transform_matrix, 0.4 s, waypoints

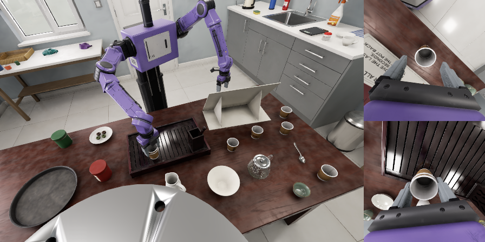R 616 -427 130, -1 0 -100, -12 99 0, 62. L 496 259 103, -1 0 -100, -12 99 1, 86. Base. Camera 1144 -598 834, -58 41 -70, 64 76 -8
right matrix: -0.992 -0.123 -0.005 0.616 -0.123 0.992 0.000 -0.427 0.005 0.001 -1.000 0.130; gripper: 0.062
left matrix: -0.993 -0.116 -0.005 0.496 -0.116 0.993 0.005 0.259 0.005 0.005 -1.000 0.103; gripper: 0.086
base: 0.000 0.000 0.000

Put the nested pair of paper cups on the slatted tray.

right matrix: -0.992 -0.123 -0.001 0.616 -0.123 0.992 0.001 -0.426 0.001 0.001 -1.000 0.129; gripper: 0.058
left matrix: -0.993 -0.117 0.000 0.495 -0.117 0.993 0.004 0.259 -0.001 0.004 -1.000 0.101
